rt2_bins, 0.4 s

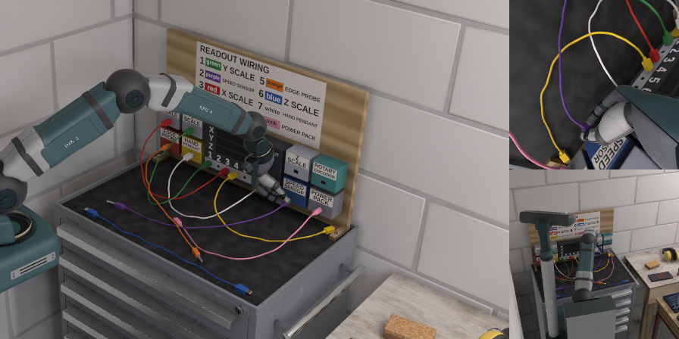R 712 -262 71, 29 -69 -66, 20 72 -67, 2, tips 14 26 126, 19 47 120, 5 40 64. Base. Camera -689 -1315 1118, 68 56 -48, 66 -75 6

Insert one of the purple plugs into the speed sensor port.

0 131 129 129 129 126 128 255 129 132 126 128 128 128 128 128 128 128 128 128
